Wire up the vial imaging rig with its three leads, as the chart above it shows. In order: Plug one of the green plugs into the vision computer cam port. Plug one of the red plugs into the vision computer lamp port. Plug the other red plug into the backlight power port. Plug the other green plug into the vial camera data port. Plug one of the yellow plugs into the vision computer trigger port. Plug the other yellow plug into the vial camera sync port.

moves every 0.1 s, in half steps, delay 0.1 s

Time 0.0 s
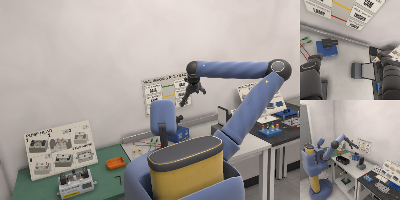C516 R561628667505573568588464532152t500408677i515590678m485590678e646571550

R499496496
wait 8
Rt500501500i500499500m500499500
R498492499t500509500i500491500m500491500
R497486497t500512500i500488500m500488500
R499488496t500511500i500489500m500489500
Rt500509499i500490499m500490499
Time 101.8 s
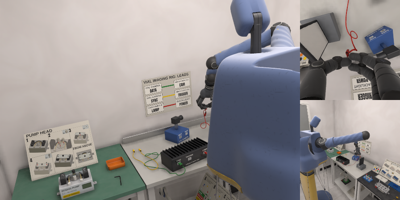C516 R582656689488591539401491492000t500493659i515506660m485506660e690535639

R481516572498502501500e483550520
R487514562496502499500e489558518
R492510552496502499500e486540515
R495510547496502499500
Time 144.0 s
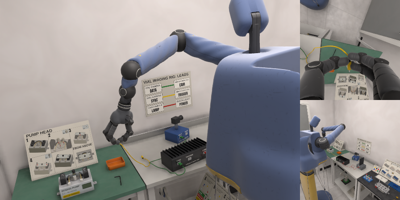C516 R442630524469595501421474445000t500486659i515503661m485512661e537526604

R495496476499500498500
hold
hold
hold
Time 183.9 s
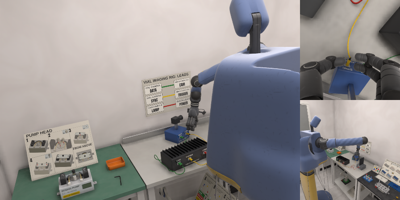C516 R561685677482598498452489413021t500477659i515521660m485521660e671554650

R522432483
R508454491502500499500
R499478498
R498490499
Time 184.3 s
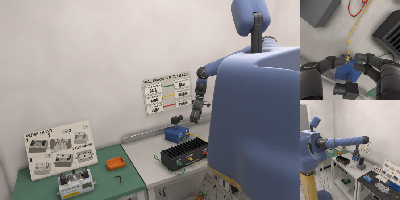C516 R564675675481598502452492413021t500477659i515521660m485521660e678551647

R499496496
hold
hold
hold
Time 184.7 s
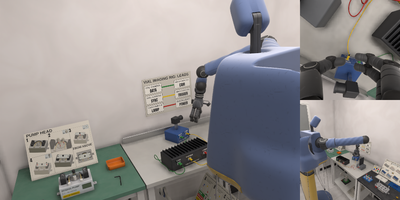C516 R564674675481598502452492413021t500477659i515521660m485521660e678550647

hold
hold
hold
hold
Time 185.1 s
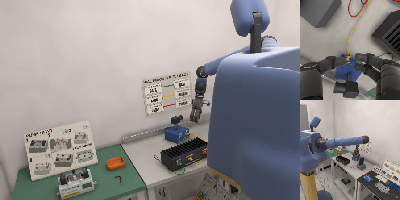C516 R564674675481598502452492413021t500477659i515521660m485521660e678550647

hold
hold
hold
hold
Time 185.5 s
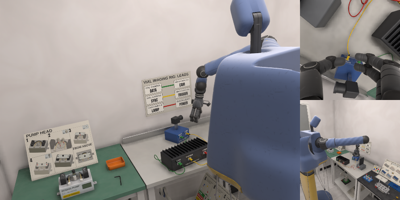C516 R564674675481598502452492413021t500477659i515521660m485521660e678550647

done
